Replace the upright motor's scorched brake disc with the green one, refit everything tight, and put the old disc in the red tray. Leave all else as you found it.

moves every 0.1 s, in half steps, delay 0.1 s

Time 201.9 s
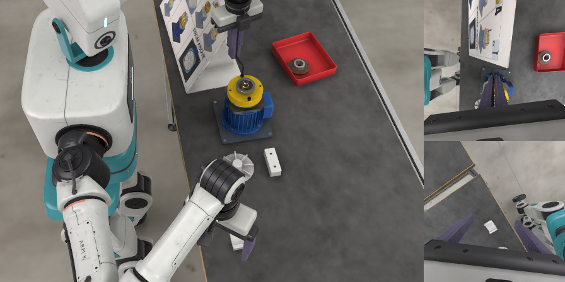C557 R505750350500600500412500548116e458712299 L515756491500600500576500564004e471694552

L477500455498386501500
L487500453498386501500e516470474
L495500451500386500500
L509500451500386500500
L518500452500384500500
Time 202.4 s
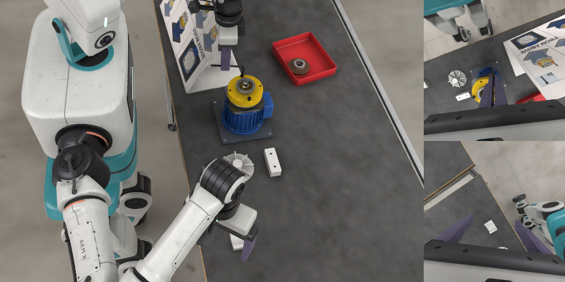C557 R505750350500600500412500548116e458711299 L511756478500600501478499598004e476687543

L528500459499384498500e519470459
L535500467499386498500e515472459
L541498475499386498500e514478461
L546500484499388498500e514482466
L542500494499402498500e509484473
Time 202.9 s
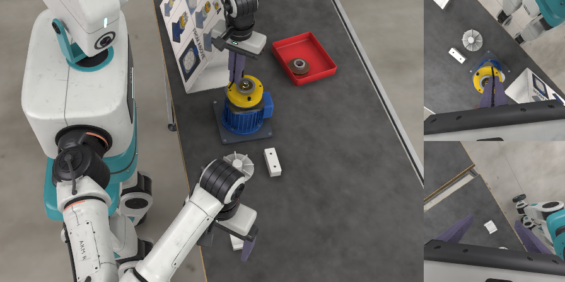C557 R505750350500600500412500548116e458712299 L520756469500600500403500525004e482680532

L533500499500422500500e504488482
L519500502500456500500
L507500501499486498500
hold
hold
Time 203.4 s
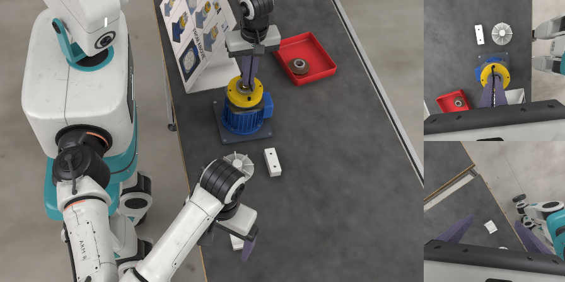C557 R505750350500600500412500548116e458711299 L526757469500600500403500477004e482679529

L500500504500500500500
L499500507501498502500
L498502505
L501506502
L500510500
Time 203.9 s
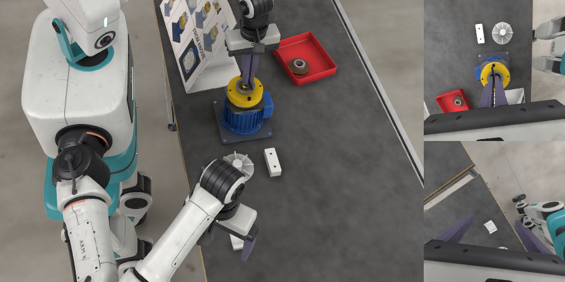C557 R505750350500600500412500548116e458711299 L526757470500600500403500477004e482679530

L500510500
hold
hold
hold
L490500498498522501500
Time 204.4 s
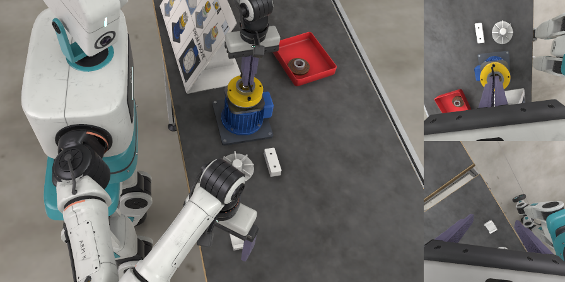C557 R505750350500600500412500548116e458711299 L526758470500600500403500477004e482680530

L479500497498550501500
L465500502500578500500
L457500508500600500500
L455500518501610502500
L460500527501612502500e481520539
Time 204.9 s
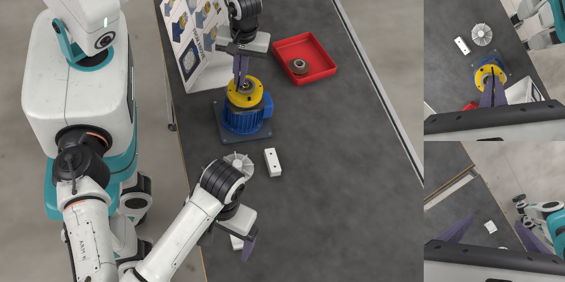C557 R505750350500600500412500548116e458712299 L518758471501600500409501542004e480684537

L466500535501612502500e478520540
L474500542501612502500e476524541
L485500546501612502500e477526539
L495502547503614501500e481528532
L506502546502614499500e481526530
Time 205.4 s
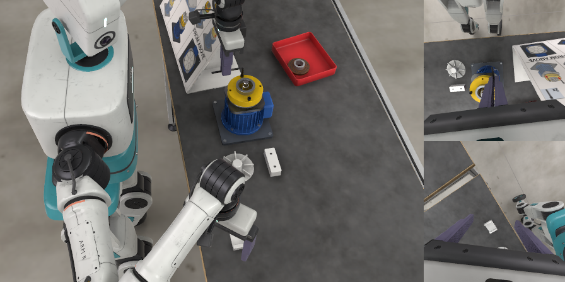C557 R505750350500600500412500548116e458712299 L510758480500600499484501599004e474689547

L516502546502612499500e485524523
L525500541500612500500e492522515
L533500535502614499500e499520507
L542502526501614497500e508516498
L547502517501614497500e514514493
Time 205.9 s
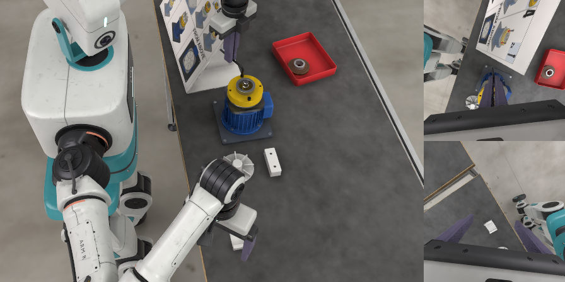C557 R505750350500600500412500548116e458712299 L516758493499600499586501551004e471697552

L548502507499614498500e523510484
L549502495499612498500
L548500485501612497500
L544500476501614497500
L536502466499614498500
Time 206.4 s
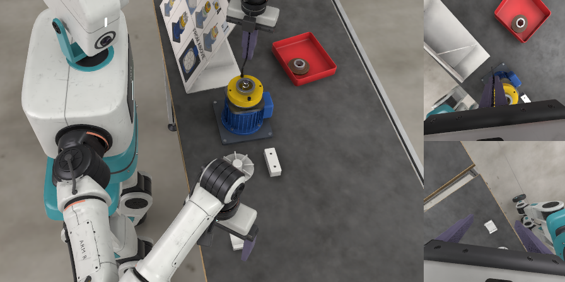C557 R505750350500600500412500548116e458712299 L529758493499600500586501449004e479700546

L530502458497614499500e530502467
L520502452497614499500
L510502450499614498500
L499502449499614498500
L489502452500610500500
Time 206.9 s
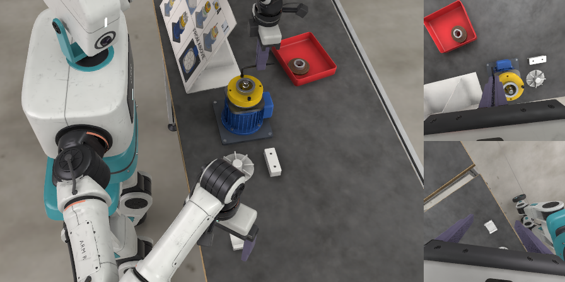C557 R505750350500600500412500548116e458712299 L535758482500600500495500400004e487702537

L484502459498596501500
L482502469498576501500e506500490
L491502487498532501500
L500500500498494501500
L504494503498486501500
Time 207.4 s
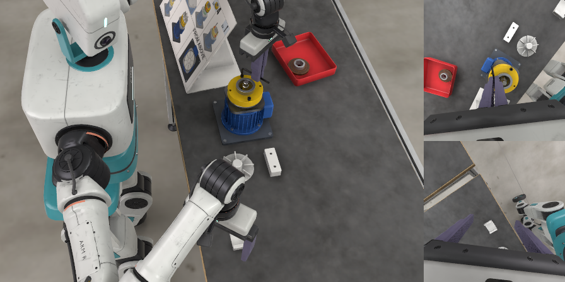C557 R505750350500600500412500548116e458712299 L533758474500600500437500422004e489702535

L501488502500490500500
L503486505500482500500
L509490513500464500500
L512496528500434500500
L510500538500410500500
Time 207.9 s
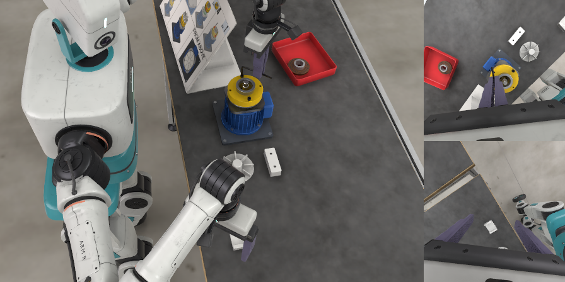C557 R505750350500600500412500548116e458712299 L534756477500600499459499409004e488701536

L504500543500398500500
L496500545500392500500e478490527
L484500544501392502500e472488532
L476500541501392502500e470492533
L469500536501390502500e469492531
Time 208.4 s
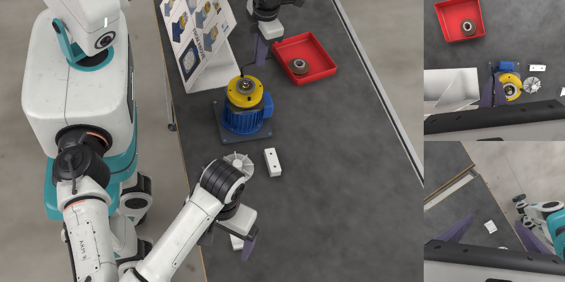C557 R505750350500600500412500548116e458711299 L533756488500600499554500416004e481699544

L463500528501390502500
L457500517500390500500
L454500510500390500500
L453500501501390502500
L453500490501390502500e480486513
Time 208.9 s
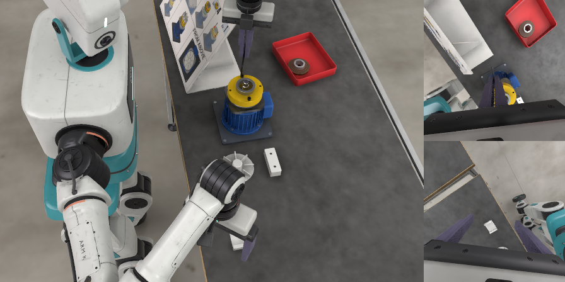C557 R505750350500600500412500548116e458712299 L522756494500600500600500505004e473697552

L456500480501390502500e485480505
L461500473500390500500e493480499
L468500464498390501500e501482493
L477500460498390501500e507476483
L485502456501390502500e514472475
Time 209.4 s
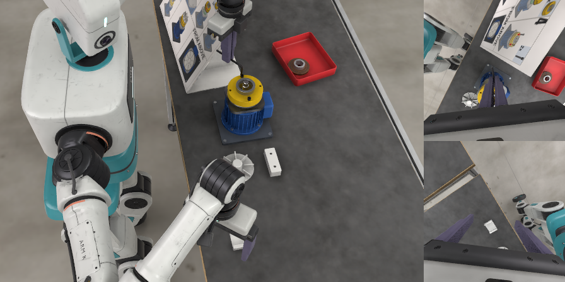C557 R505750350500600500412500548116e458712299 L511756487500600500545500589004e471691550

L493500454500392500500e519472470
L500498460500406500500e519476470
L506500468500426500500e514480475
L506500481499456498500
hold
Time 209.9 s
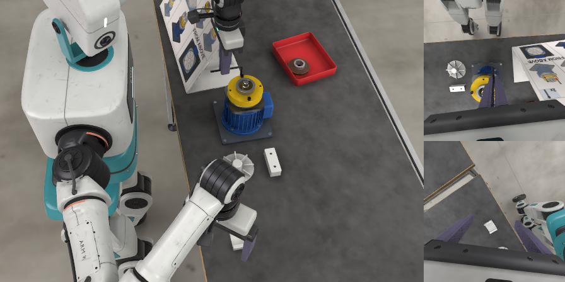C557 R505750350500600500412500548116e458712299 L510757477500600500463500593004e476685543

hold
hold
L504502503499498503500
L507504505499496503500
L506506504500496500500
